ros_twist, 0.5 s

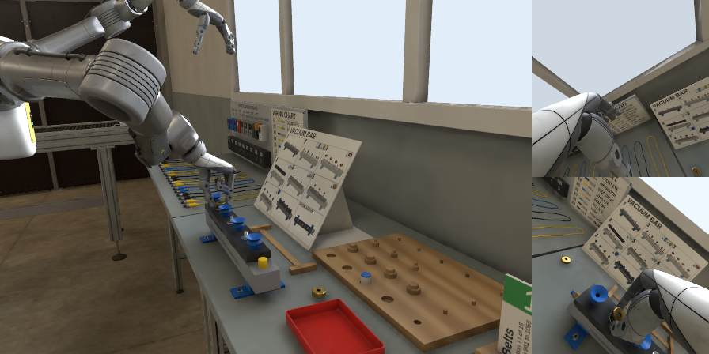R 520 -309 97, 0 -1 -100, 100 -3 0, 11, tips 15 31 134, 16 70 136, 7 48 69, -11 45 61. L 673 -31 506, 0 0 -100, -100 0 0, 104, tips 9 10 133, 25 -112 135, 6 -113 135, -11 -113 131. Camera 85 -1242 415, 51 82 -24, 84 -54 -5

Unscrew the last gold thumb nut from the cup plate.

right_twist: {linear: {x: 0.000, y: 0.000, z: 0.002}, angular: {x: 0.00, y: 0.00, z: 1.19}}
right_gripper: {position: 0.000}
right_thumb: {thumb_x: 0.000, thumb_y: 0.000, thumb_z: 0.000}
right_index: {index_x: 0.000, index_y: 0.000, index_z: 0.000}
right_middle: {middle_x: 0.000, middle_y: 0.000, middle_z: 0.000}
right_ring: {ring_x: 0.000, ring_y: 0.004, ring_z: -0.001}
left_twist: {linear: {x: 0.000, y: 0.000, z: 0.000}, angular: {x: 0.00, y: 0.00, z: 0.00}}
left_gripper: {position: 0.104}
left_thumb: {thumb_x: 0.000, thumb_y: 0.000, thumb_z: 0.000}
left_index: {index_x: 0.000, index_y: 0.000, index_z: 0.000}
left_middle: {middle_x: 0.000, middle_y: 0.000, middle_z: 0.000}
left_ring: {ring_x: 0.000, ring_y: 0.000, ring_z: 0.000}
